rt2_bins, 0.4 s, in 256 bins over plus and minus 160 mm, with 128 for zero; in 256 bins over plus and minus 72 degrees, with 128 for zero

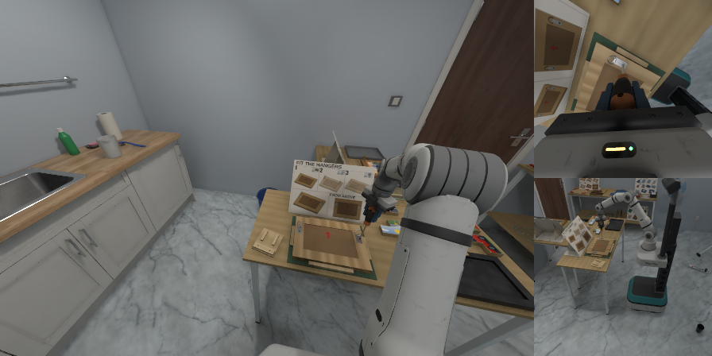R 609 -163 991, 0 1 -100, -86 -51 0, 32. Base. Camera 11 166 1531, 82 15 -55, 18 -98 0

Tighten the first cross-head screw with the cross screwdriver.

0 128 128 125 128 128 128 254 128 128 128
